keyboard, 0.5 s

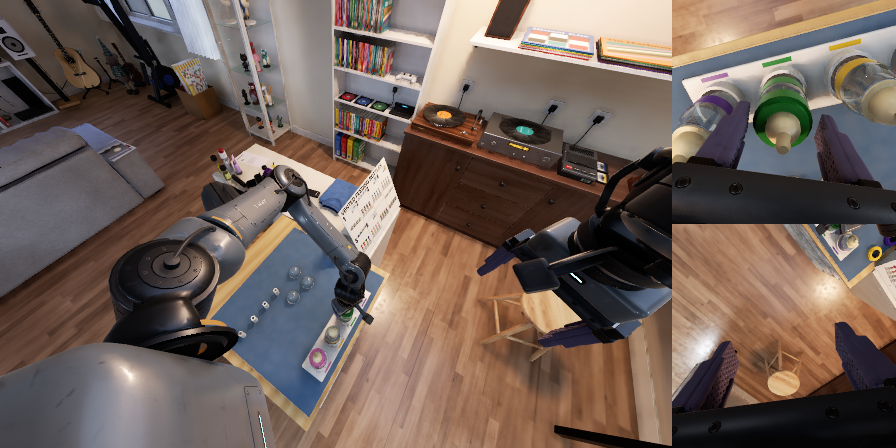R 253 312 97, 0 100 0, -42 0 91, 94. L 36 843 225, 0 100 0, -84 0 -55, 64. Base. Camera 1736, 0 81 58, 100 0 0

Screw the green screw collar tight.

L> r8 s1 q62
